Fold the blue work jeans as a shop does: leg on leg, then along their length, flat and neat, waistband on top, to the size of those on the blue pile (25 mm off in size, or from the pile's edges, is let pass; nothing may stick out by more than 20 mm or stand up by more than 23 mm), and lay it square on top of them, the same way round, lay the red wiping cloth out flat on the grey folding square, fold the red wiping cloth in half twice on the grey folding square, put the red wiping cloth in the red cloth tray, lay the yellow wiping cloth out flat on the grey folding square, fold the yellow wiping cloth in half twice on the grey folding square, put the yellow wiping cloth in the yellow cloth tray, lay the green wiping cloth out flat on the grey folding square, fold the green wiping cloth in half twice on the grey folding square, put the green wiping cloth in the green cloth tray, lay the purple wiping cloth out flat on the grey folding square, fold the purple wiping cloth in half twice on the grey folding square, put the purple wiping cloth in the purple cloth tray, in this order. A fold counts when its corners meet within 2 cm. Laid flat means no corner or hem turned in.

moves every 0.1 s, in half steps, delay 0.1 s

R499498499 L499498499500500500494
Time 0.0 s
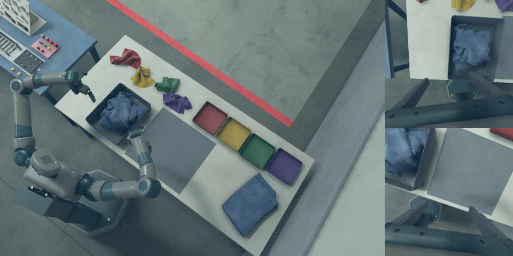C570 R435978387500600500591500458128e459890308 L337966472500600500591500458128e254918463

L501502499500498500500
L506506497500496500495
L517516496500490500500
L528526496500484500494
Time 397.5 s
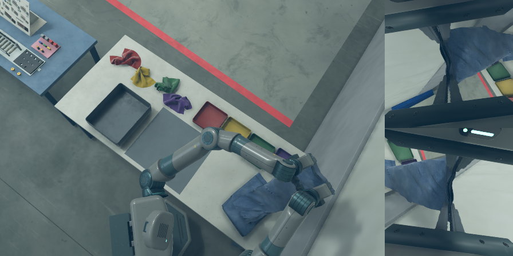C570 R657810302571561534556421526007e566816222 L645811329572562531444579475007e534809351

hold
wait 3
R496506504500500500500e501502514 L495506506
R496516513499500501500 L495518514497498500500
R496532526496498502500 L494536527
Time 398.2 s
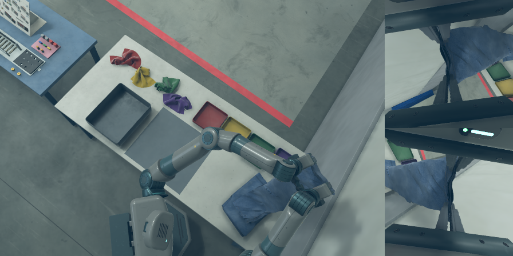C570 R657810302571562534556421526007e566816222 L645811329572562531444579475007e534809351

R495546538496498502500 L496552537493498502500
R496558543493498502500 L497562538493498502500
R499564540494498503500 L500564538493498502500
R500564533 L500562533494498503500
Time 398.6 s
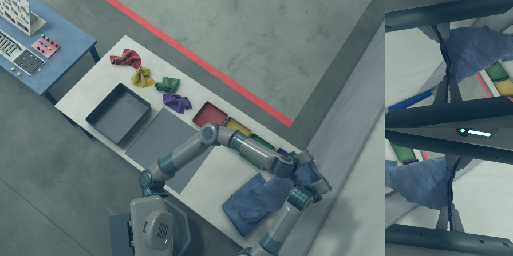C570 R657816307570563533557423528007e567818226 L645818334572563530443577472007e534813358

R500562527497498503500 L501562525
R501560520 L500560521497500503500e507530531
R501562517497498503500 L501562517497500503500
R499562516e516528512 L499564518
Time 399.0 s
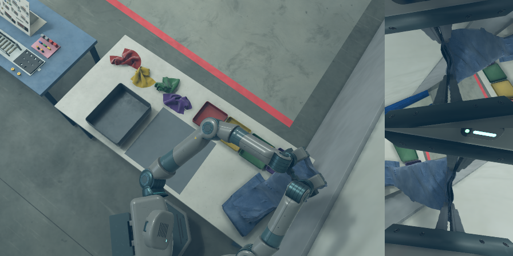C570 R658827312569565532558424530007e569823228 L646829340570565529443576469007e534818365

R498562514497498503500 L499566516497498503500
R498562511497500503500 L496566513497498503500
R493564507497500503500 L493566507496498504500
R492566503496500504500 L490566502496500504500
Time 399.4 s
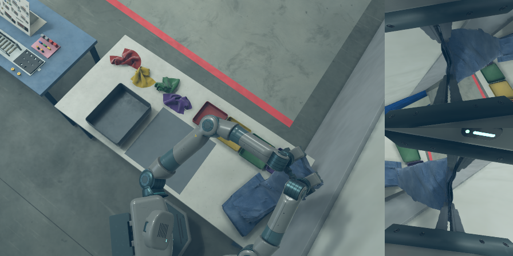C570 R659837315567567532559426532007e572827228 L646839343569567528442574468007e534823371

R489564501496500504500 L489566498495500506500e507528522
R487562496495500506500 L486566495495502506500
R484562494495500506500 L483564492495500506500
R480560490493500507500 L478562491495500506500
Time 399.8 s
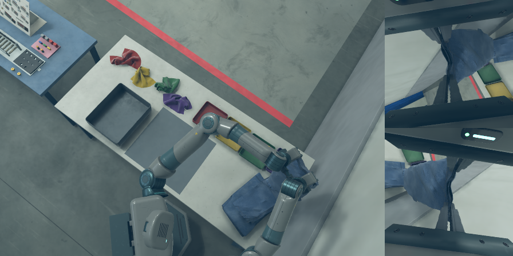C570 R658848317566569530560428534007e575831226 L645850344567569527440572466007e534827375

R475556488495500509500 L477560487495500509500
R469554483496500507500 L471554482495500509500
R463550475496498507500 L466550475495500509500
R457548467496498507500 L459546468496500507500
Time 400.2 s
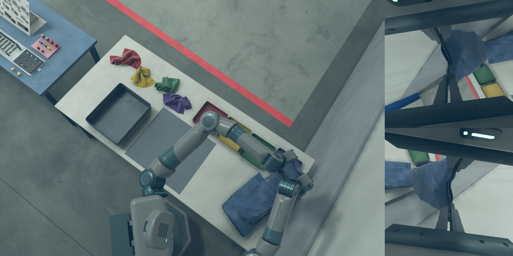C570 R655857316563572528563431536007e578834223 L642860343564572525437569464007e535831378

R453546460498498509500e515512457 L454546461496500507500
R453546457498500509500 L450544457498500509500e504506501
R450546457498500509500 L450544457498500509500
R451546458496500510500 L450544457498500509500
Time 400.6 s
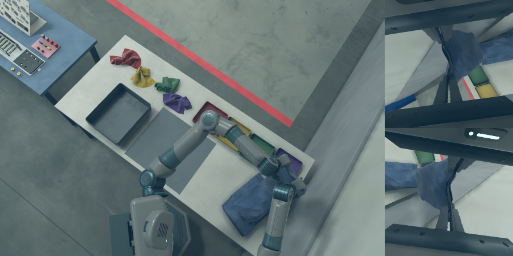C570 R649865311560575527565434537007e580836215 L636868338562575523434565462007e534833380

R451548458496500510500 L451550458495498509500
R451552458495498512500 L450554457495498509500
R450556457493498510500 L449556458493498510500
R448556456493498510500 L449556458496500510500
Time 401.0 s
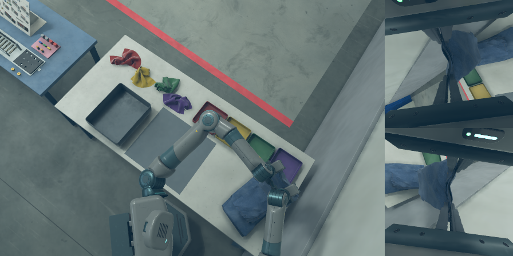C570 R642873305557578526568438538007e582838207 L629876332558578522432562461007e535833381

R451552458495500509500 L452552461496500510500e511512497
R460542466498500509500 L459542468496500507500
R469532475497500506500 L468530476497500506500
L479518484
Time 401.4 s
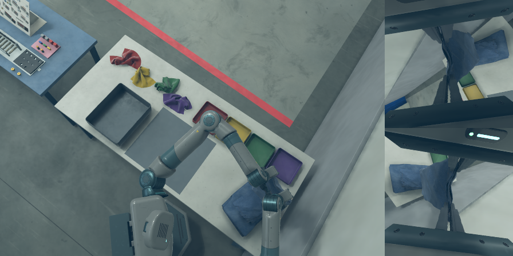C570 R635882299553581524571442541007e583840200 L622884326554581521429558459007e536835381

hold
L493502496499500501500
R494498497 L494498497
hold
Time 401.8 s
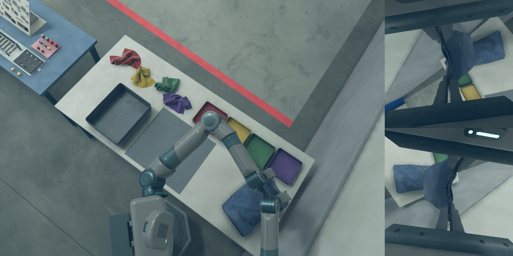C570 R634885297552582523572443541007e584841199 L620887324553582520428556459007e536836381

hold
hold
hold
R497496497 L497496497499500501500
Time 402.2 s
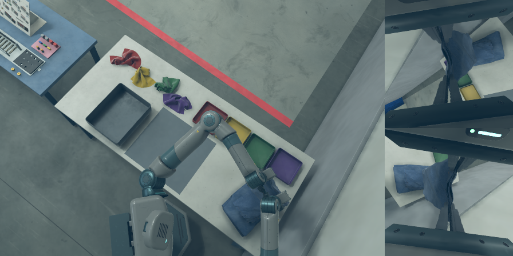C570 R633885298552582523572444541007e584841199 L620887324553582520428556459007e536836381

hold
hold
hold
hold
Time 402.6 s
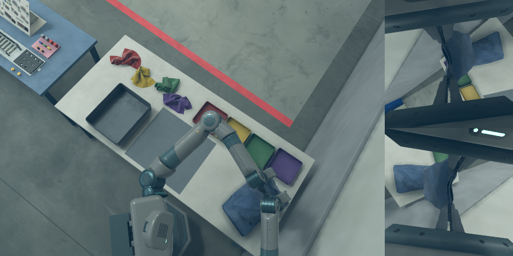C570 R633885297552582523572444541007e584841199 L620887324552583520428555458007e536836381

hold
hold
hold
hold
